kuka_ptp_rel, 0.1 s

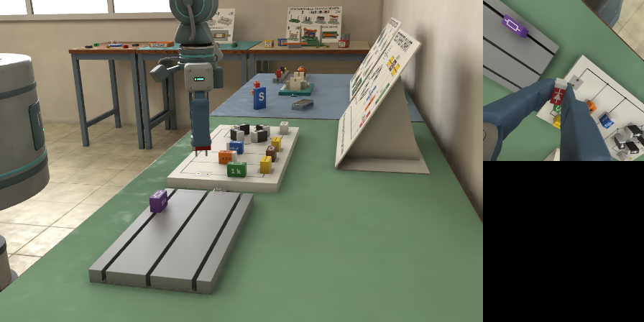R joints 27 44 116 1 20 -14, 455 -218 101, -1 1 -100, 23 97 0, 17. Torso joints 280. Base. Camera 221 -1076 356, 33 89 -32, 94 -35 -2

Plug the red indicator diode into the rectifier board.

PTP_REL {A1 -1.37, A2 0.32, A3 0.13, A4 -0.73, A5 -0.47, A6 7.14}
GRIP(0.0)
